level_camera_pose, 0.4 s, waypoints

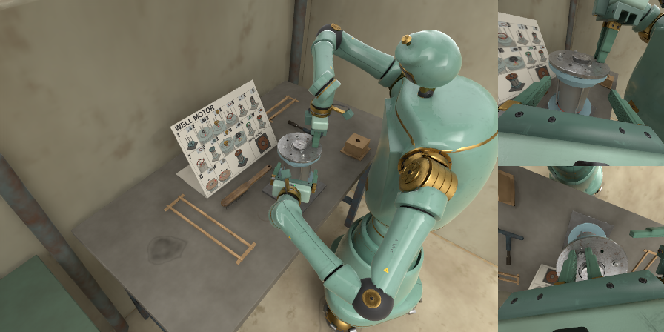R 215 715 836, 0 100 0, -14 0 -99, 17. L 146 753 738, 27 14 95, 96 0 -27, 108. Base. Camera 952, -1 70 71, 100 1 0
R554679459500600500486500401017 L536688434527514595596500473108 B500500500

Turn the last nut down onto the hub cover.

R554679459500600500495500400009
